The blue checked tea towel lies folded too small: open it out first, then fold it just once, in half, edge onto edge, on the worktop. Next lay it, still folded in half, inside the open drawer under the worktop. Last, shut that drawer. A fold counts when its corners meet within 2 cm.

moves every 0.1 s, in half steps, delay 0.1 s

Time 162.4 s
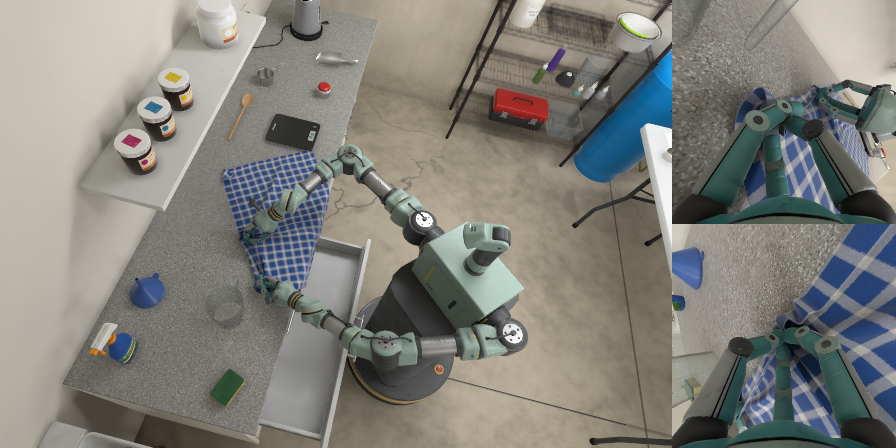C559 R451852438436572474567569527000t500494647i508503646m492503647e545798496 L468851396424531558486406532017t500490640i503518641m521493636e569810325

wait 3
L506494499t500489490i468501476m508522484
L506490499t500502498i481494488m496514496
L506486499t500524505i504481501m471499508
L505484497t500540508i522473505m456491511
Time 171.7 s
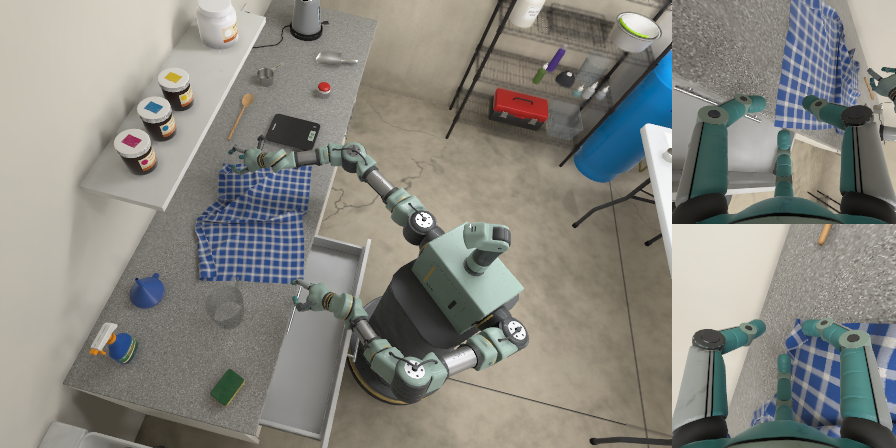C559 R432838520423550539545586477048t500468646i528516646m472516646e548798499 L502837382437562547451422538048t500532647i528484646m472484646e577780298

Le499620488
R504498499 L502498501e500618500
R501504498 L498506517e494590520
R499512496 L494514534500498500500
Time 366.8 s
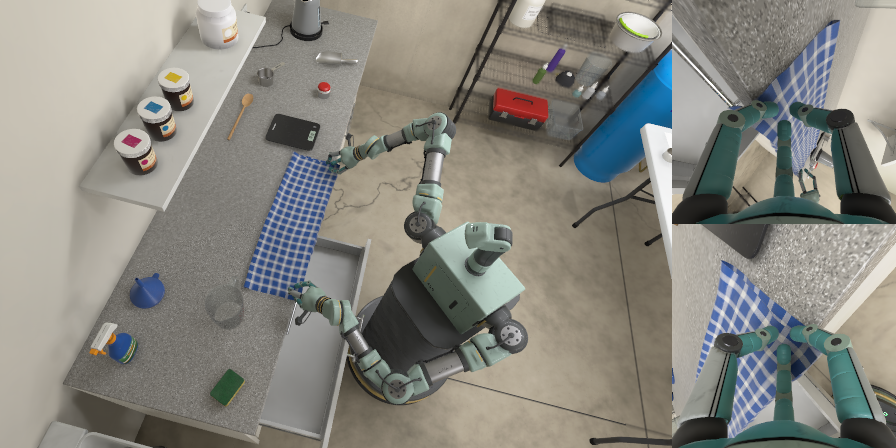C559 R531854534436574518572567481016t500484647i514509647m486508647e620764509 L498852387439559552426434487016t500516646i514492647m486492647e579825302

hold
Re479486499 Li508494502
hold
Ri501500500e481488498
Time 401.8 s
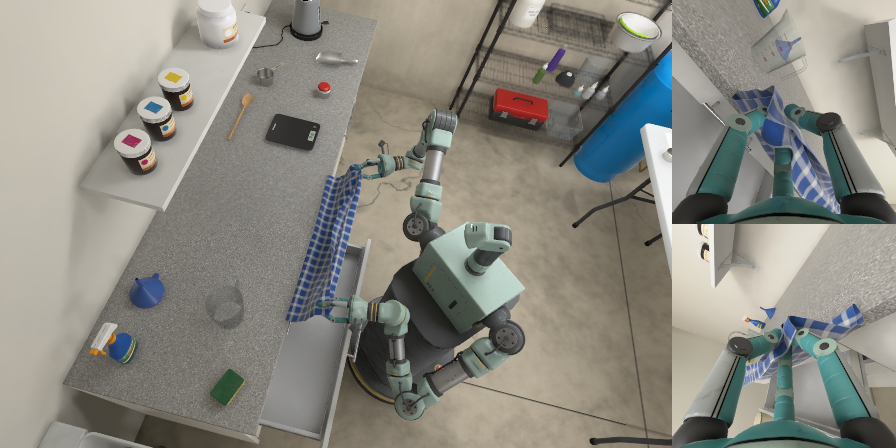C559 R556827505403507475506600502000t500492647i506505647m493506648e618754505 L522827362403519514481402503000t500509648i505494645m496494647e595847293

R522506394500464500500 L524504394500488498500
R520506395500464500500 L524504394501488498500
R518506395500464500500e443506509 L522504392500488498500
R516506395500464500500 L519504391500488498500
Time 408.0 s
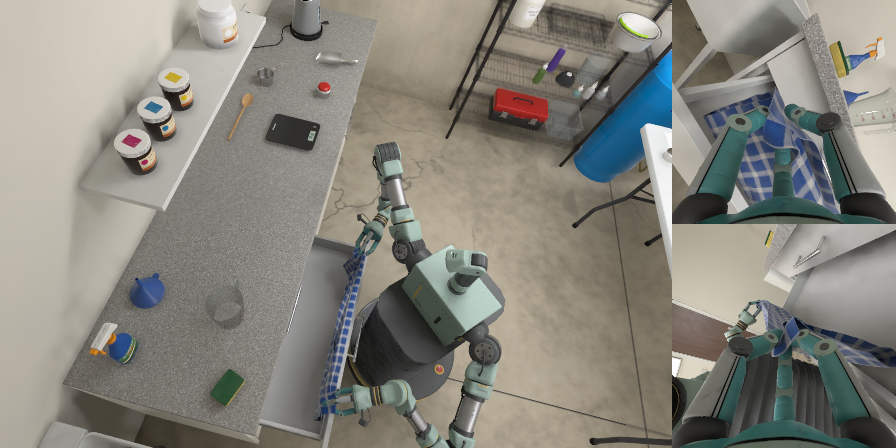C559 R563876439448511415506599510000t500492647i505506647m493506648e581802508 L530875296405527488473404497000t500509648i505494645m495494647e634876255

R471554507511508493500 L471554507503500485500
R461554509513510493500 L459552510502500481500
R452552513512514491500 L447550510503500477500
R444548515514516490500 L439546512502500475500
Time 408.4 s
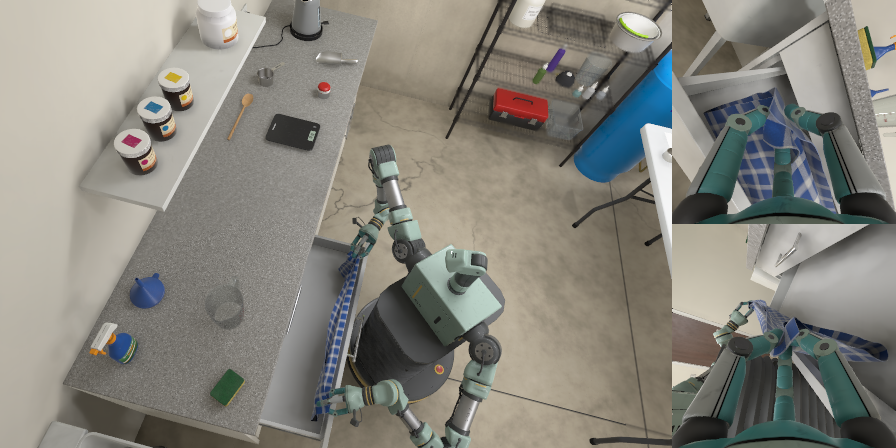C559 R556887440445520419511598516000t500492647i505506647m493506648e577809509 L523886297408537489463407496000t500509648i505494645m495494647e629878258

R436542515514520489500 L433542514504502472500
R432540516516522488500 L430540517503502469500
R432540516517524486500 L426538515504504466500
R434542516519526485500 L426540515504504466500
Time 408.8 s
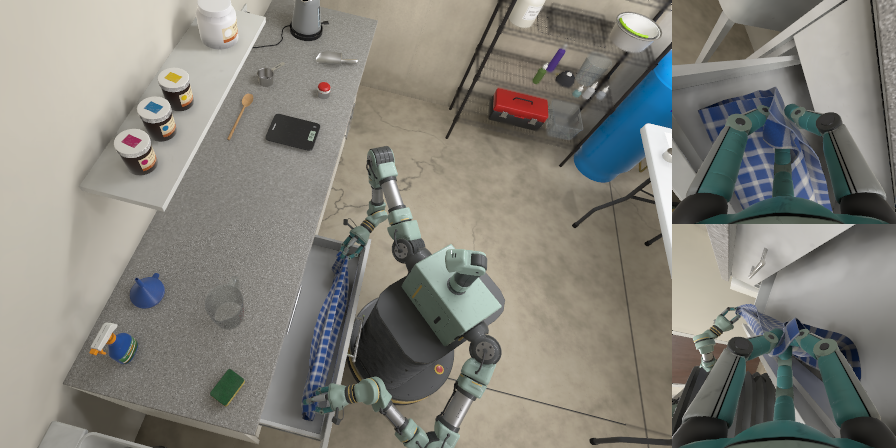C559 R546893443438528427519596521000t500492647i505506647m493506648e576810509 L513893299414551490450414495000t500509648i505494645m495494647e620876261

R434544516518528481500 L428542515504504466500
R436546515518530481500 L432546516502504467500
R438548515518532479500 L434548516503504469500
R442550514517532477500 L438550515503504470500
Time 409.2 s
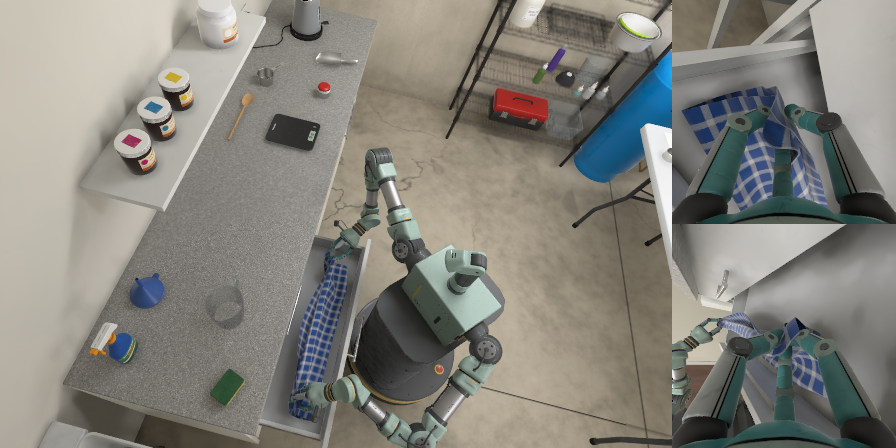C559 R534902446431542441532591527000t500492647i505506647m493506648e575812510 L501902302426567493433426495000t500509648i505494645m495494647e606870267

R449550510517532475500 L445552511502504475500
R457550508517534475500 L453552509501506479500
R465550506516536474500 L461552507500506484500
R468550505514536474500 L465550506501506487500
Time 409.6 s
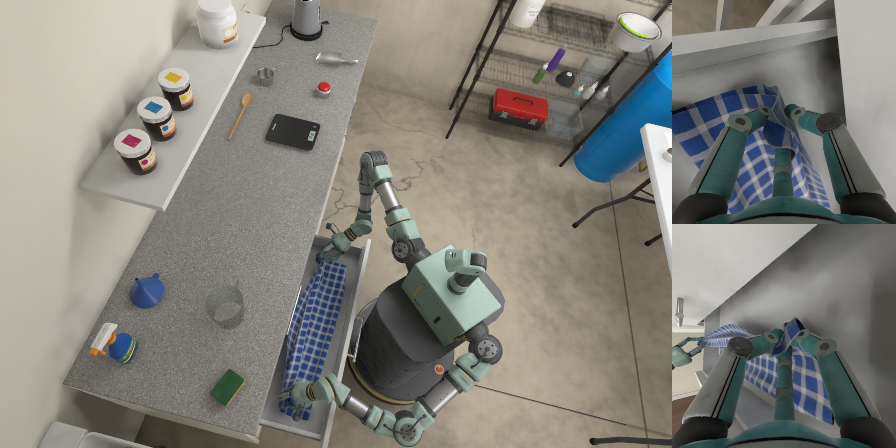C559 R525911448429556459549583528000t500492647i505506647m493506648e571817509 L492911304436577496423436496000t500509648i505494645m495495647e595867277

R472544504512538473500 L473546506502506489500
R478538503512538473500 L479540505500508492500
R484530502510540473500 L484532504499508496500
R492526500509538475500 L490526500500508498500
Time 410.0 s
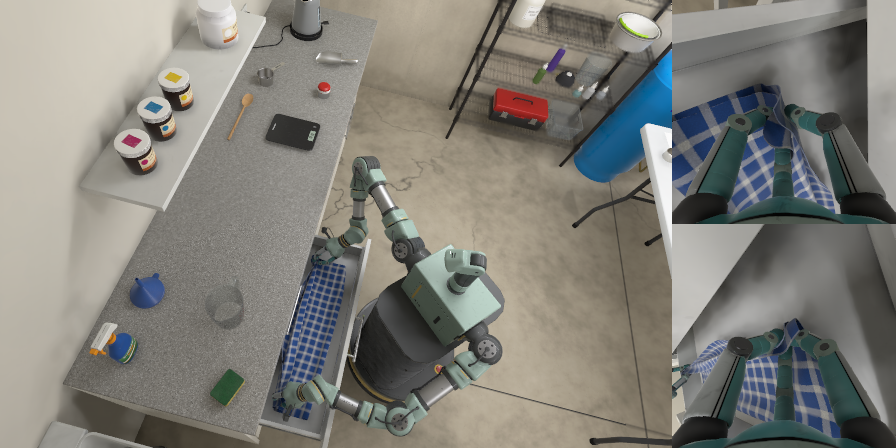C559 R520919449432569478566572521000t500492647i505506647m493506648e564823508 L487919305442581499419442499000t500509648i505494645m495495647e589867284

R496516499506528482500 L496516501
R500508500
L502500501500502502500
hold
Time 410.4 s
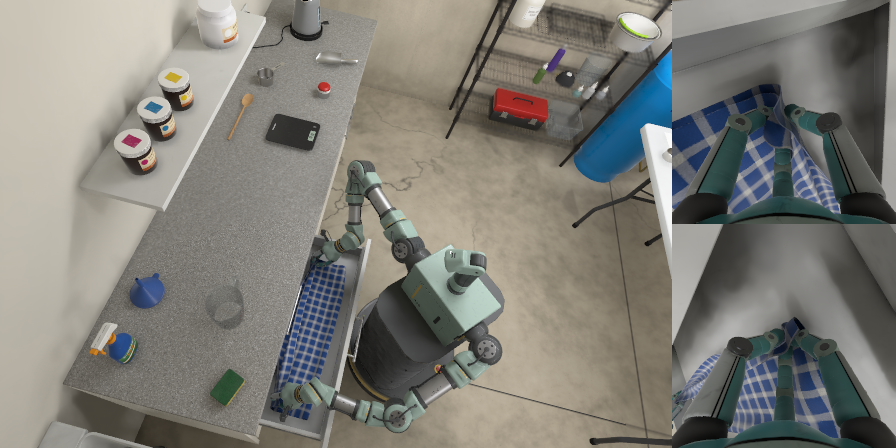C559 R519922450436577490576564512000t500492647i505506647m494506648e560829506 L485922305442581501419442501000t500509648i505494645m495495647e588868287

hold
hold
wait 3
R500496502501506504500 L503496493499490506500
R499496502500510508500t500524484i474482476m529482475 L504496489498480511500t500475483i477517479m526518476
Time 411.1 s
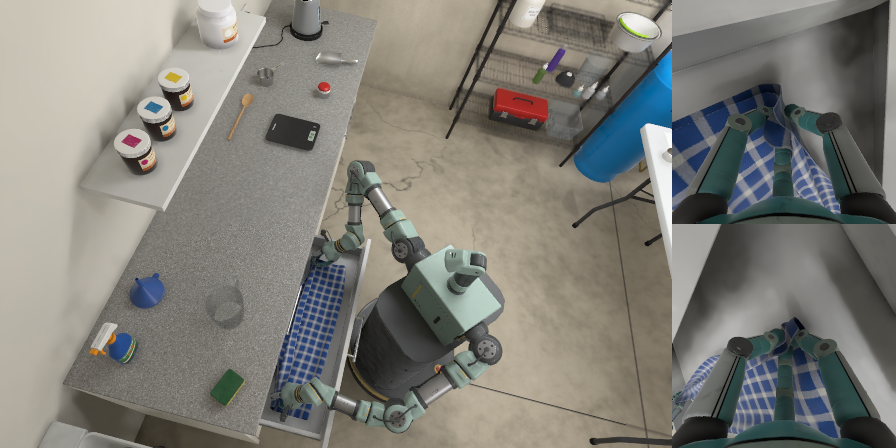C559 R519922450436577490576564512000t500492647i505506647m494506648e560829506 L485923306441581501419441502000t500509648i505494645m495495647e588869287

R497498503498514511500t500506494i492492491m510492490 L503498485499472515500t500493493i494507493m508507491
R495498503499514513500t500490499i510502499m492503498 L503496485498470517500t500508498i510497500m490497499
R493500504499516513500t500487499i514505500m488505499 L501496485498470517500t500511499i513495502m486495500
R493500504499516513500t500487501i515506501m486507501 L500498490496470517500t500512500i515494503m485493502
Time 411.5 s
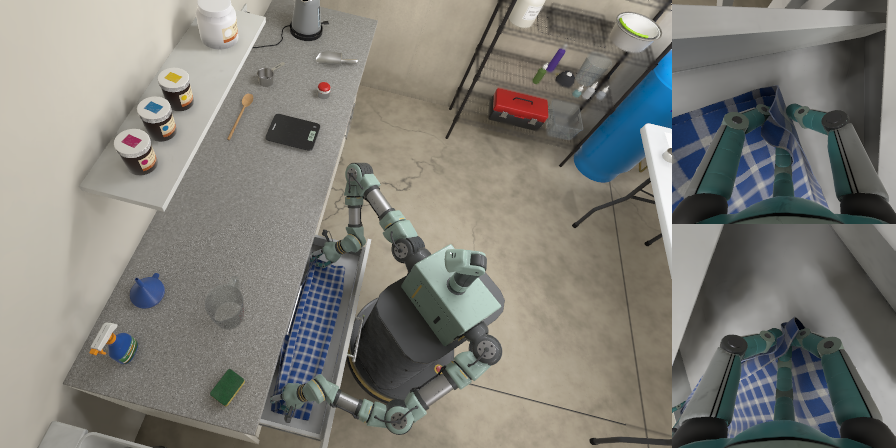C559 R518922451432573495572569507006t500487646i508506645m491506645e559832506 L485922303436576491425435490007t500513646i509494644m492494644e590871286

R492500502499518513500t500493500i508504501m492504501 L497498497496470517500t500506501i508496502m492496502
R492500500501518512500t500499501m498501501 L496500501496470517500i502499501
R494500499501520512500t500501500i499500500 L497500503496470517500t500499500m501500500
R495500497501518512500 L496500501495472515500t500499500
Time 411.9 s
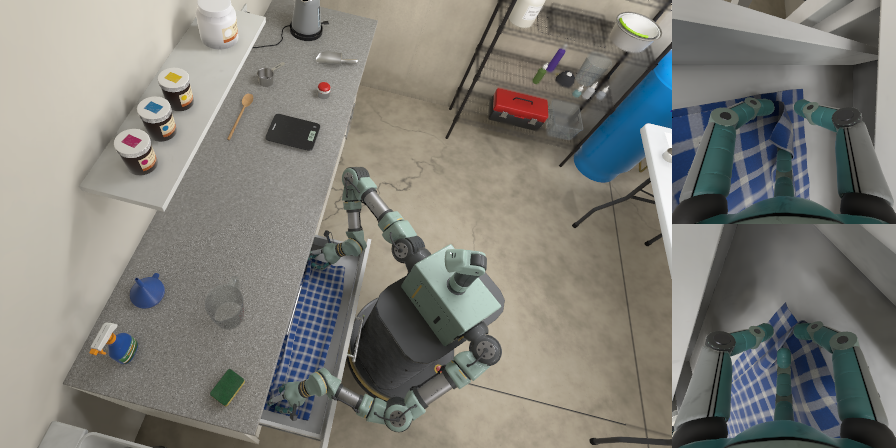C559 R516923451427568502568574499028t500478647i519511646m481511647e556837504 L484922302431569478434428479028t500522647i519489647m481489647e590875288

R498498499 L499500502496480511500
L500498500
R502496500500502502500 L502496500499496502500
R502496500
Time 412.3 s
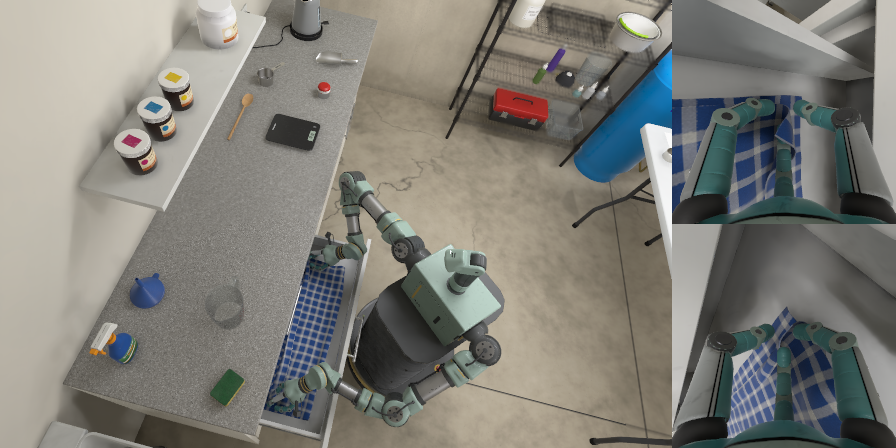C559 R515923451424564507564576495026t500479646i518510646m482510647e553842502 L484923302430565469441424474026t500521647i518490647m482489646e590879292

hold
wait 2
R494498501501504504500 L492500502497498505500
R486500501500506510500 L482504502496494509500
R478504501501508514500 L474506504495494512500
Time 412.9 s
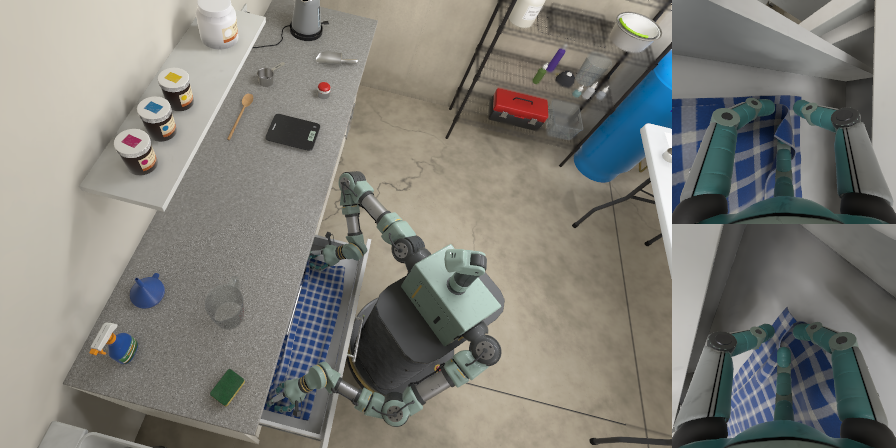C559 R515923451424564507564577495026t500479646i518510646m482510647e553842502 L484923302430564469441423474026t500521647i518490647m482489646e590879292

R476504502501508514500 L472506503495492514500
R476504504501506512500 L472504504495494512500
R479504505500506510500 L472506504495496512500
R479504507500504510500 L473504506496498507500
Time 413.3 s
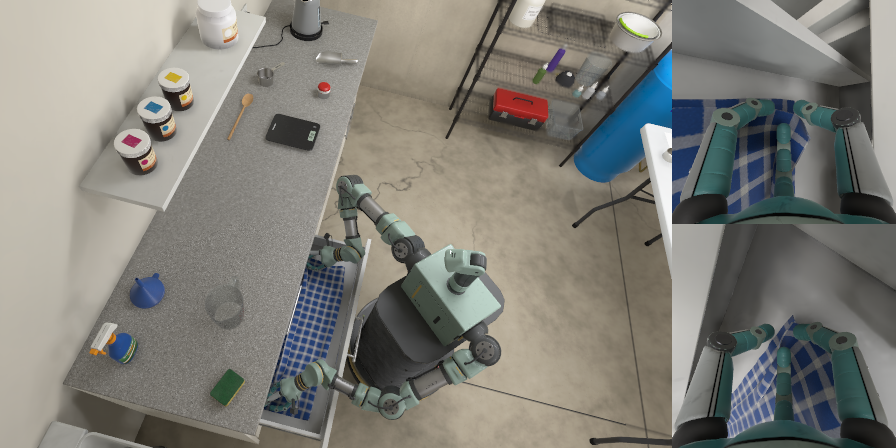C559 R511924452419558511558581492026t500479646i518510646m482510647e551847500 L478924302427558464448419474026t500521647i518490647m482489646e587880298

R479504507 L473504506497500507500
R479502505501500506500 L472502504497500505500
R481502505501500504500 L474502504497500505500
R486500503501500504500 L482500502
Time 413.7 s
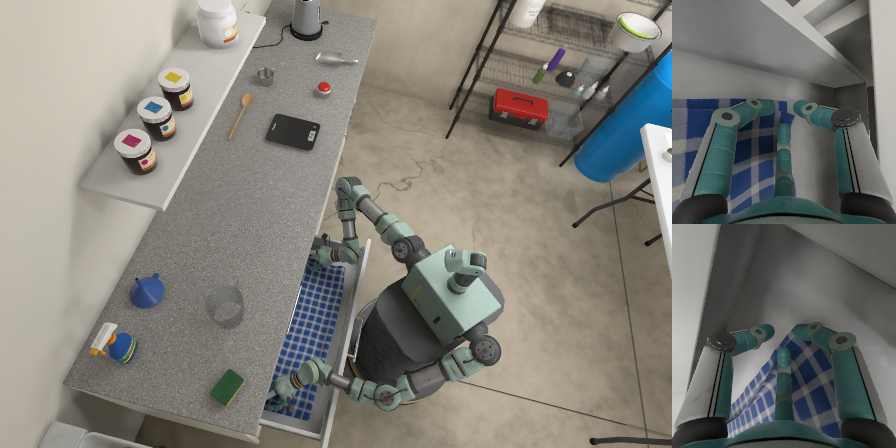C559 R507925453417554513554584492026t500479646i518510646m482510647e550848500 L473925303425555462451416475026t500521647i518490647m482489646e583878305

hold
hold
L504496499
hold
hold
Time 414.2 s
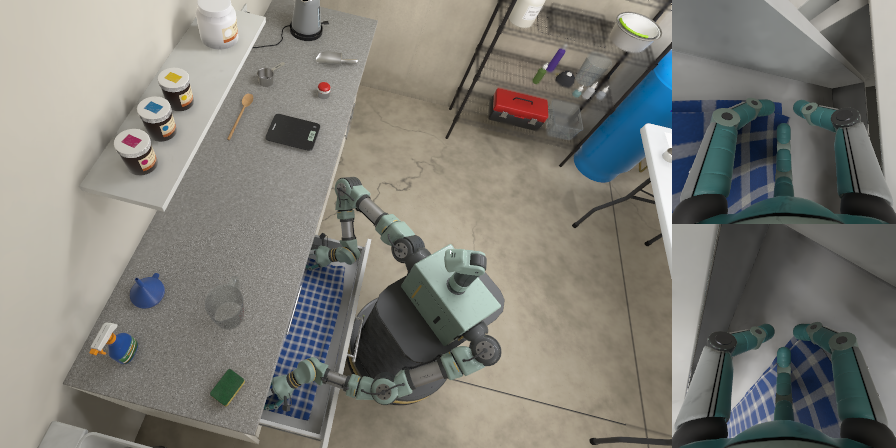C559 R505925453416553513552585492026t500479646i518510646m482510647e550848499 L471926304425553462452415476026t500521647i518490647m482489646e582877309

R504496499500498500500 L503500497
R508496498500496500500 L505500495
R512492497500492498500 L506500490
R516490496499490496500 L505498488
R518488496499486494500 L505498486
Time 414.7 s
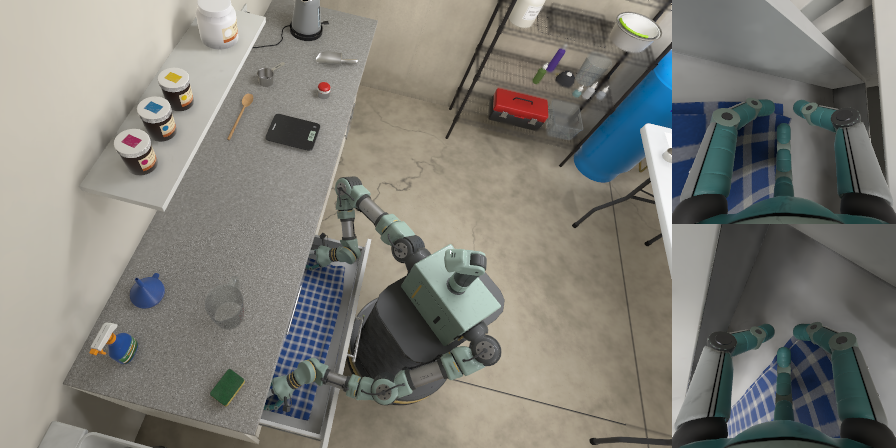C559 R505925453416553511553585493026t500479646i518510646m482510647e550848500 L471926303425553462452415476026t500521647i518490647m482489646e582877308

R521486495499484494500 L505496486
R521484493501480496500 L510492489502502500500
R523482493501478498500 L519484492503504497500
R524480490500476498500 L532476497504506493500
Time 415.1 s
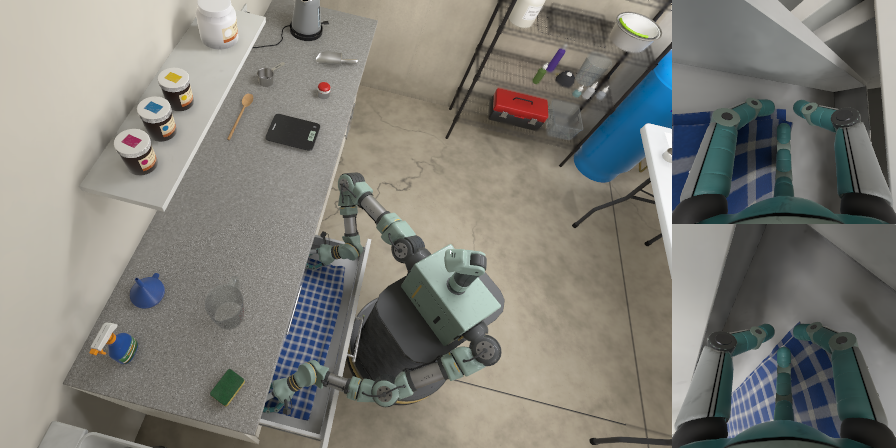C559 R508923452417556504556583497026t500479646i518510646m482510647e553843502 L471926301425554462452416476026t500521647i518490647m482489646e582878307

R525478492500476498500 L545468500505506488500
R523478493500474498500 L555462506508508484500
R521480493500474498500 L558462509508508482500
R515486494500480498500 L543472508507508484500
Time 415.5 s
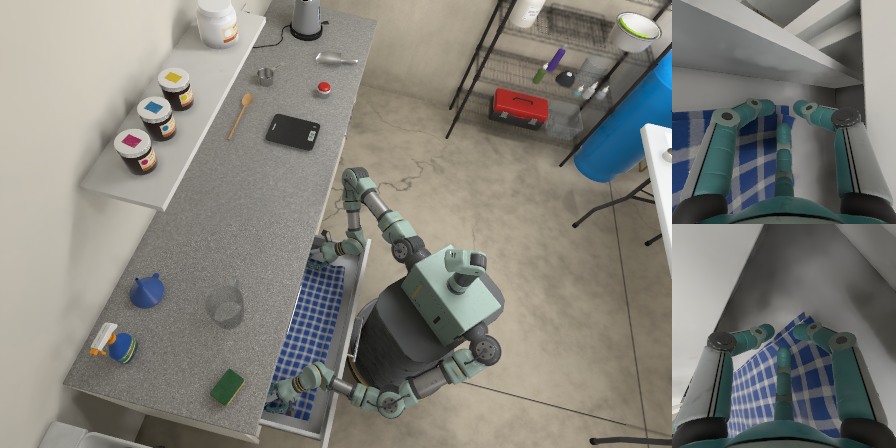C559 R512920451418557492557582505026t500479646i518510646m482510647e556837504 L477922301427559466447419475026t500521647i518490647m482489646e587878297

R507492496500488500500 L524484505
R504496499
hold
hold
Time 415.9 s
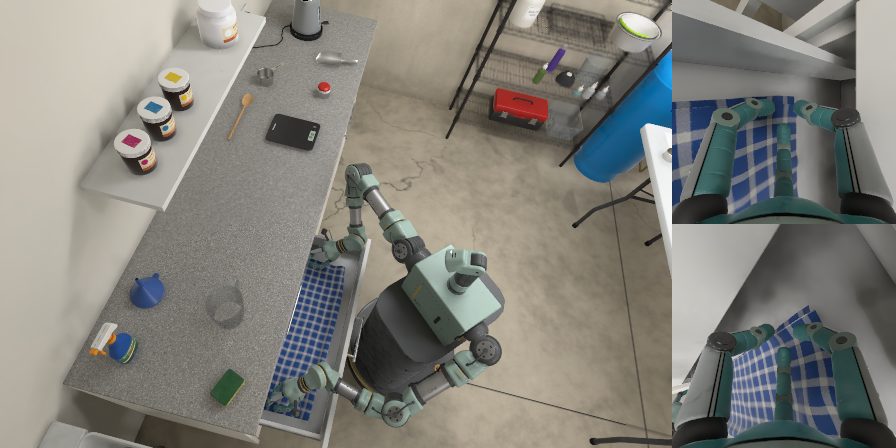C559 R513919450419557485556582510026t500479646i518510646m482510647e558833505 L483919302430565470440424475026t500521647i518490647m482489646e589877292

hold
hold
hold
R500496500
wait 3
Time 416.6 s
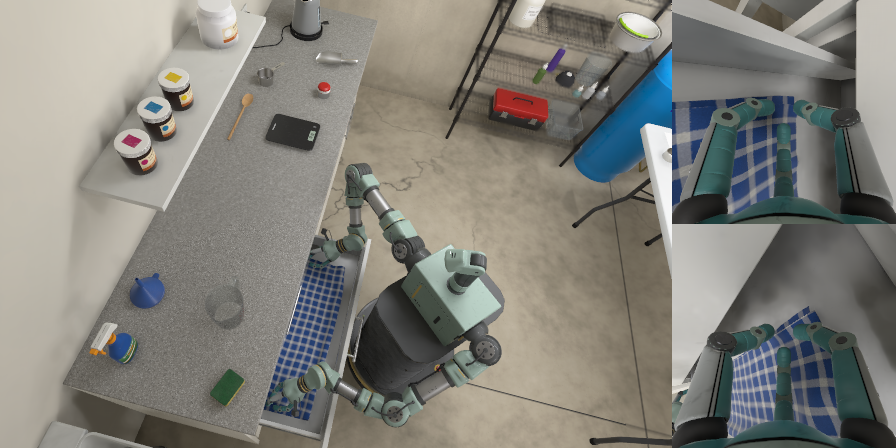C559 R513919450419557485556582510026t500479646i518510646m482510647e558833506 L483919302430565470440424475026t500521647i518490647m482489646e589877292

R492504494500514498500t500504500i497498500m504498500 L490508509493496504500t500496500i496502500m503502500
R482514492501528496500t500505500m505497500 L477518518485492506500t500495500i495503500m504503500
R471522488501534496500t500505500i496498500 L463528527478490509500t500495500
R465526492501534498500t500505500i496498500m505497499 L457528527476490510500t500497499i495502498m504502499
R464526496501528498500t500505500i496498500m505497499 L458524522479494507500t500491496i488507493m511506494
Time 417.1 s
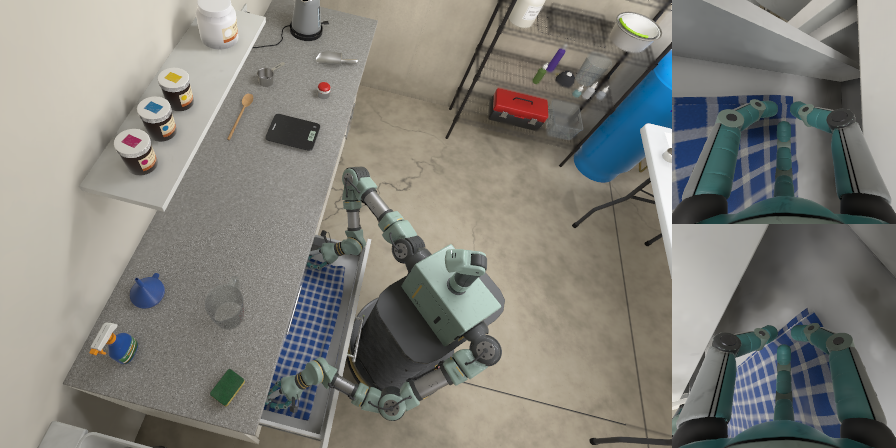C559 R511921449419559494559581504018t500483646i515509646m486508647e555838504 L479922304429561464443421478017t500516647i514492647m485491647e586878299

R464524496500522498500t500505500i496498500m505497500 L465518517482496504500t500498499i496502498m503502498
R465522500500516498500t500505500i496498500m504498500 L477510507t500495498i494504497m506504497
R469518501500510498500t500505500i496498500m504498500 L488506503t500504503i506496504m495497504
R480516501t500505500i496498500m504497500 L498502500t500504502
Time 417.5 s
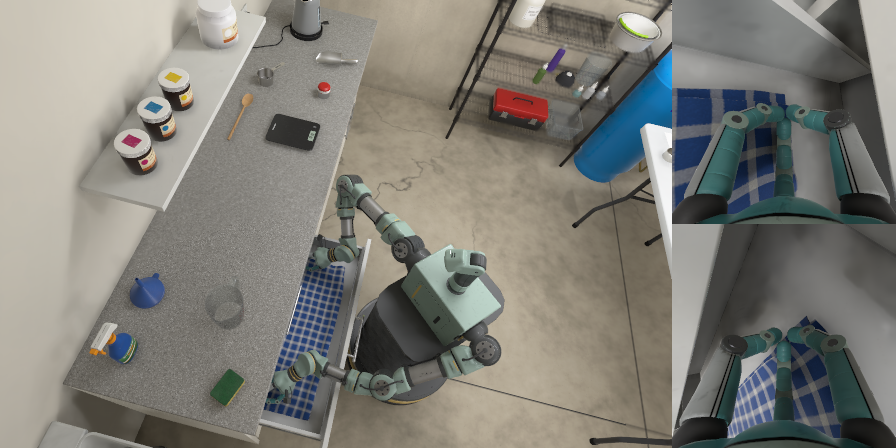C559 R504926449420560506560580496006t500490647i511506646m491505647e550846500 L472926307429555456446417485003t500511644i507496643m491495643e580877313

R492514502t500505500i496497500m504498500 L502502500m496497503
Rt500505500i496497500m505497500 L504502499
R502504500t500506499i495497499m506496499 L503500497i501500500
Rt500507499i494497500m506496499 L504500493m499499500
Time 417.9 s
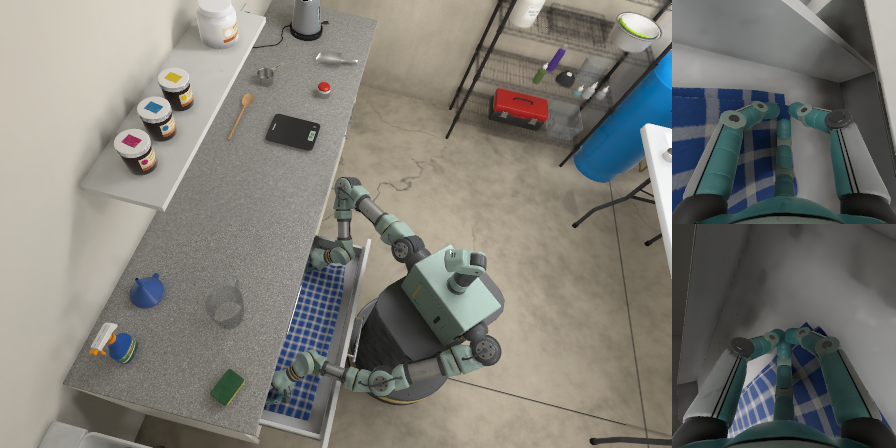C559 R502928449421560508560580494000t500493648i507504648m494504648e549848499 L472927307429554455446417486013t500515646i512492647m488493647e579876315

Rt500507498i493497499 L503498487
Rt500506497i496498498m505497497 L504498481
Rt500515492i486493491m516492490 L505498478
R502502500500500500500t500524486i475486481m527485480 L504498483m499497500
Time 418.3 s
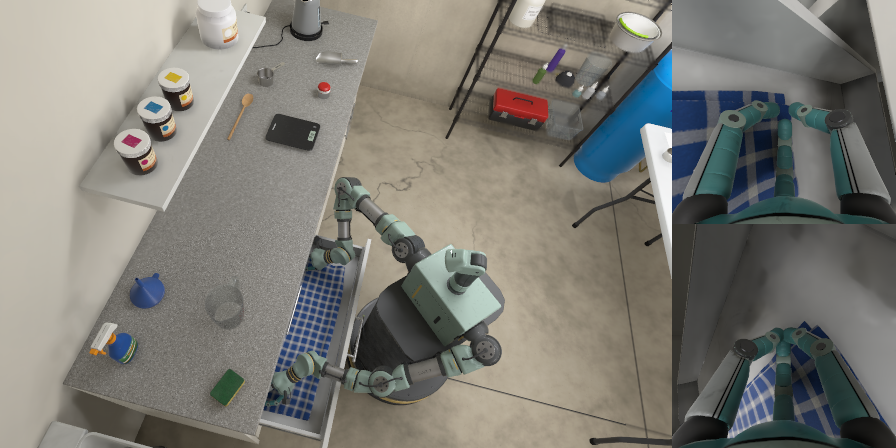C559 R501928449421560508560580494000t500493650i507503649m494503649e549848499 L472927305429554455446417485013t500515646i513493647m487494646e580876314

Rt500533477i466481468m536479466
Rt500534475i464480465m538478463 Lm500496501
hold
hold
Rt500533476
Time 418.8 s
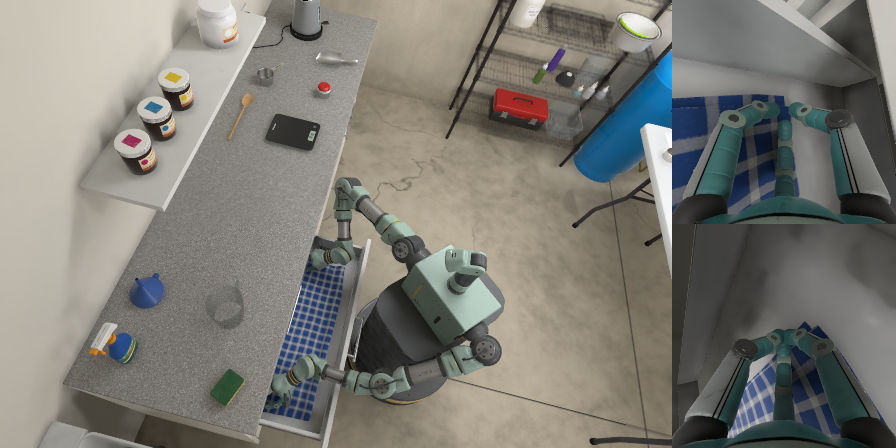C559 R501929449420560507560580494000t500494649i505503648m495503648e549848499 L472927303429554455446417485014t500515646i513493647m487493647e580876313

Lm501497500
hold
Lm502496500
Lm502496501
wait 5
Lm501496500
hold
hold
hold
L503498495
L502498491
L501498485
L500500484
L501500485
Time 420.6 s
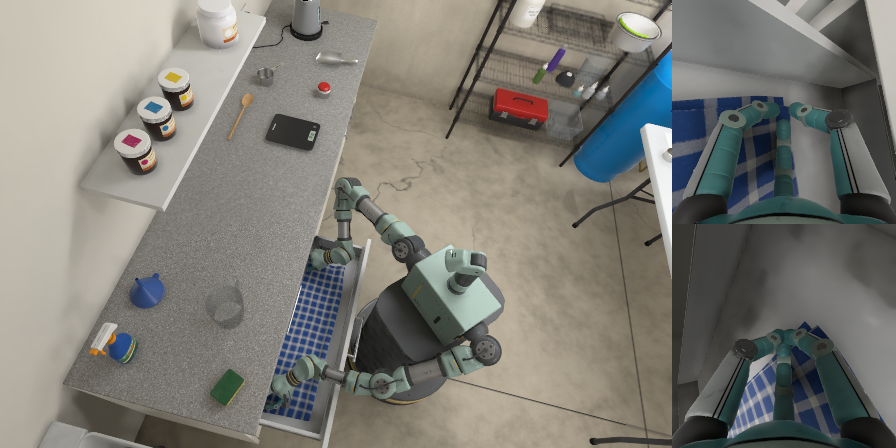C559 R501929449420560507560580494000t500494649i505503648m495503648e549848499 L472927303429554456446417485014t500515646i513493647m487492647e580876312

hold
hold
Lm500498500
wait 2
Lm500498500
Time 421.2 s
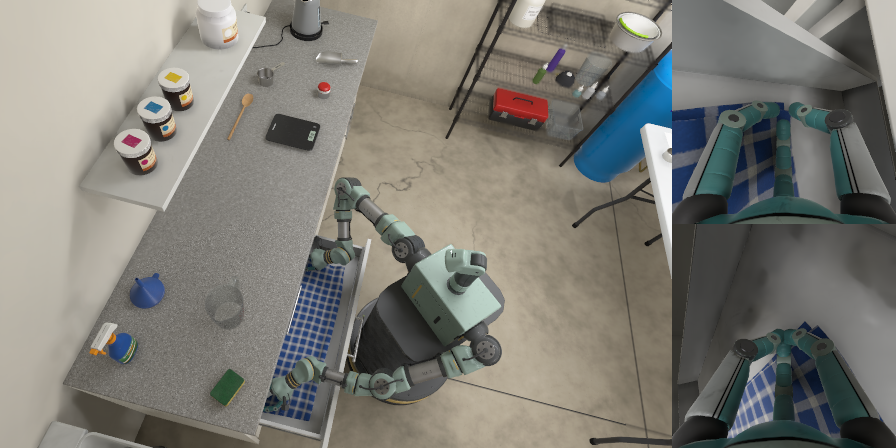C559 R501929449420560507560580494000t500494649i505503648m495503648e549848499 L471927301429554455446417485014t500515646i513493646m487492646e580876312

hold
hold
hold
hold
Lm500499500
hold
Lm500499501
hold
L504498499
hold
hold
Lm500498500
hold
hold
hold
hold
hold
hold
hold
hold
hold
Lm500497500
hold
Lm500497501
hold
hold
hold
Lm501497500
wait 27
Lm500497501
hold
hold
hold
hold
hold
hold
Lm501497500
hold
hold
hold
hold
hold
hold
hold
hold
Lm500497500
hold
hold
hold
hold
hold
hold
hold
hold
hold
hold
hold
hold
Lm501497501
hold
hold
hold
hold
hold
R502494501 L501494498499506502500
R502490501 L499490496497510505500
R500490500500500498500 L488492491496516507500
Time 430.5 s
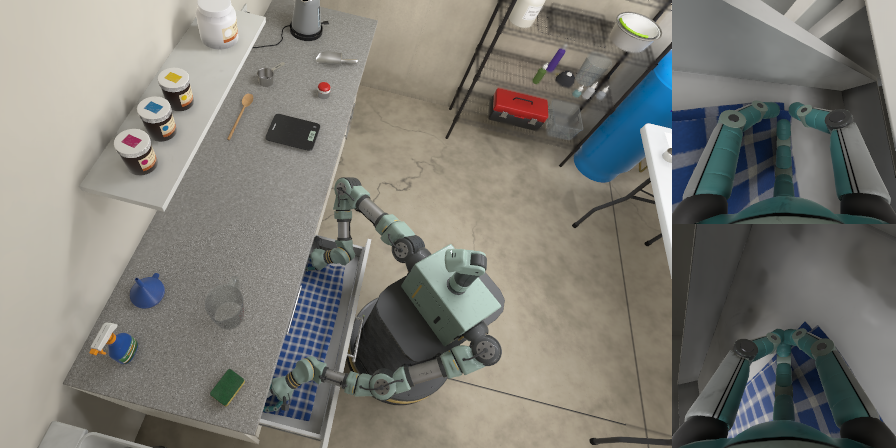C559 R501929449421560508560580494000t500495649i505503648m495503649e549848499 L471927301428554456446417486014t500515646i513493646m487492647e580876312

R498492499500500498500 L475496489496518509500m500498500
R498500500 L471500488496514507500m499499500
R499504502501500498500 L478500493497510505500m499500500
R500506502 L489502496
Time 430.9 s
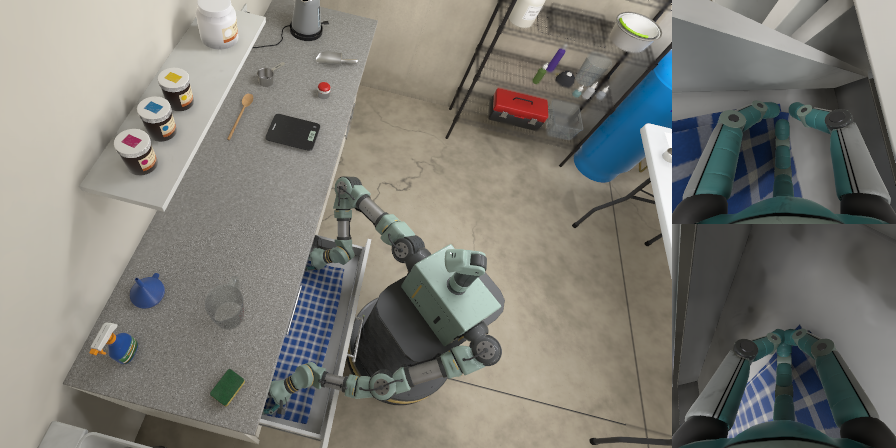C559 R501928449421561508561579494000t500495648i505503648m495503649e549847499 L467927299422550462449414493014t500515646i513493647m488492647e580875311

L497504497m498499500
hold
L505502497
L507500494
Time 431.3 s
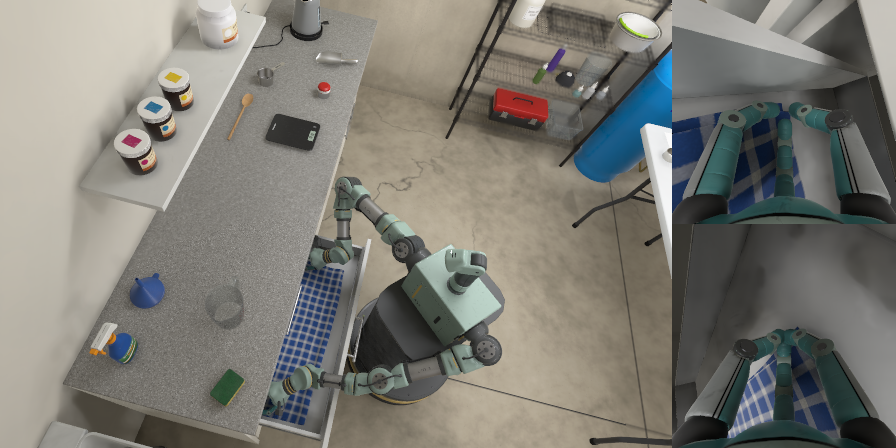C559 R501929450422562508561579494000t500495649i505503648m495503649e549848499 L466927299421549463449414494013t500515646i513493647m488495645e578874315

L508500490m498495502
L507500488m498495502
L509500486m498494502
L509500486
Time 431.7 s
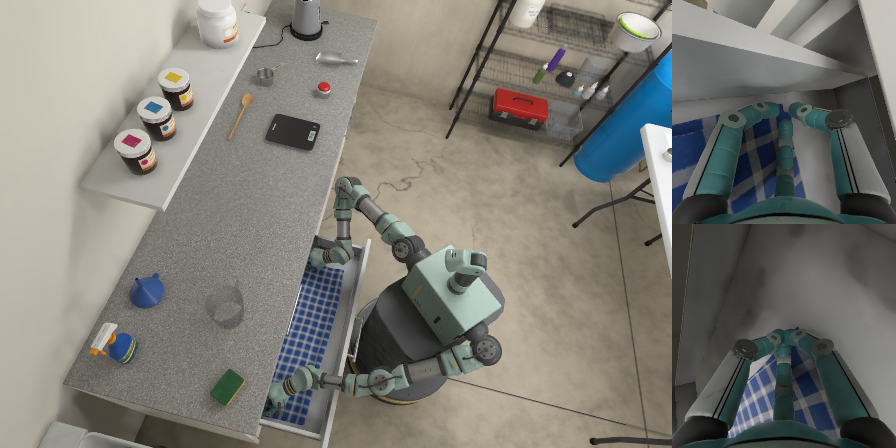C559 R501929450422562508561579494000t500495649i505503648m495503649e549848499 L466927298421549463449414494014t500515646i513493647m486495646e578874314

L509500486m500494501
Lm501493501
Lm502493501
Lm503493501
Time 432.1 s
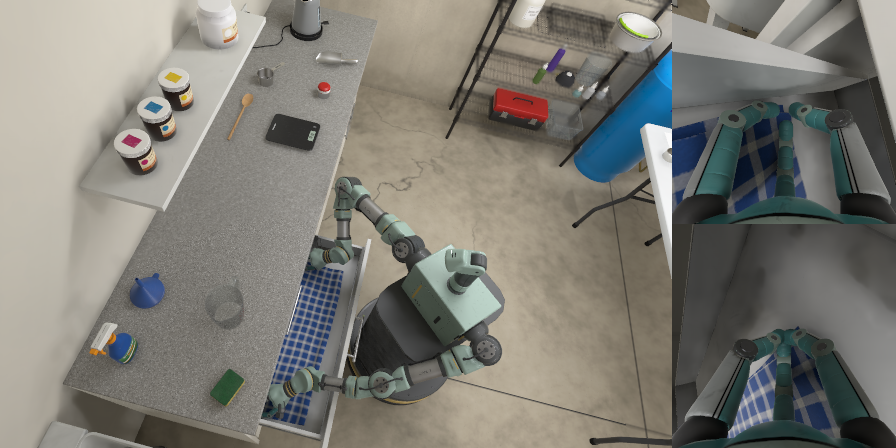C559 R501929449422561508561579494000t500495649i505503648m495503649e549848499 L466927297421549463449414493015t500515646i513493647m485494647e579874312

hold
Lm504493500
hold
Lm504493500
hold
Lm503493500
hold
Lm503492500
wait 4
L507502494
Lm502493500
hold
hold
hold
R507500503 L510502498m501493500
R512500505 L513502501500498498500
